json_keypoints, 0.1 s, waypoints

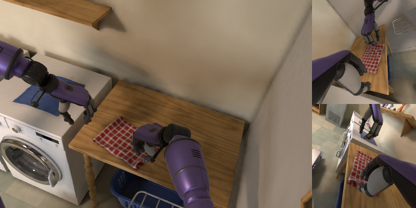R 708 -469 71, 0 2 -100, 46 89 2, 25, tips 27 59 216, 37 110 219, 7 111 218, -22 112 213, -48 116 191. L 708 -103 155, 0 0 -100, -57 82 0, 47, tips 26 -46 217, 37 -118 219, 7 -118 219, -22 -120 213, -48 -123 191. Camera -43 -713 1222, 68 19 -70, 36 -93 9
{"right": {"points": [707.7, -471.6, 190.8, 697.1, -489.5, 70.5, 718.0, -449.3, 71.2], "thumb": [26.8, 58.8, 216.0], "index": [36.5, 110.1, 218.6], "middle": [7.0, 110.5, 218.5], "ring": [-21.6, 112.1, 212.6], "little": [-48.5, 115.8, 191.1]}, "left": {"points": [708.0, -103.1, 274.9, 689.1, -75.7, 154.9, 727.3, -130.2, 154.9], "thumb": [26.3, -45.6, 217.2], "index": [37.0, -118.5, 219.2], "middle": [7.1, -118.4, 219.1], "ring": [-21.7, -119.7, 212.6], "little": [-48.2, -122.7, 191.3]}}

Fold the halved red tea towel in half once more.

{"right": {"points": [733.9, -475.7, 195.8, 718.3, -493.5, 75.3, 754.0, -455.1, 76.5], "thumb": [26.4, 52.3, 217.9], "index": [36.5, 110.8, 219.9], "middle": [6.7, 111.6, 219.8], "ring": [-21.6, 112.0, 212.7], "little": [-48.5, 115.7, 191.1]}, "left": {"points": [708.6, -103.6, 275.8, 690.0, -76.5, 155.8, 727.3, -131.2, 155.9], "thumb": [26.4, -45.5, 217.2], "little": [-48.2, -123.2, 191.3]}}
